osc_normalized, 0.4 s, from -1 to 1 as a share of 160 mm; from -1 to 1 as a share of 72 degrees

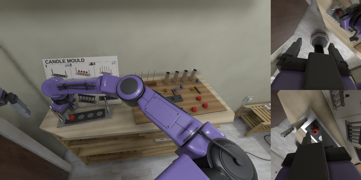R 621 51 905, 11 8 -99, 62 -78 0, 38. L 511 186 1106, 0 0 -100, 0 -100 0, 94. Base. Head -34 43. Camera 119 -46 1426, 60 -41 -69, -56 -83 0

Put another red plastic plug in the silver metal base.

[0.000, -0.001, 0.031, 0.000, 0.000, 0.000, 0.19, 0.000, 0.000, 0.000, 0.000, 0.000, 0.000, -1.00, 0.000, 0.000, 0.000, 0.000, 0.000]
